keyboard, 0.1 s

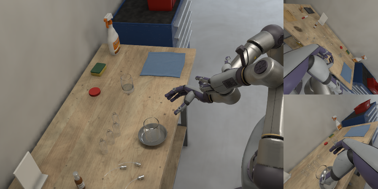R 25 944 975, -86 45 -24, -25 4 97, 94, tips 17 -4 137, 28 106 138, 6 107 138, -17 107 134. L 179 716 895, -8 33 94, 83 -50 24, 106, tips 17 12 136, 28 -115 137, 6 -116 138, -18 -116 134. Camera 1133, -8 67 74, 99 12 0

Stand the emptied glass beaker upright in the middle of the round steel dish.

esc
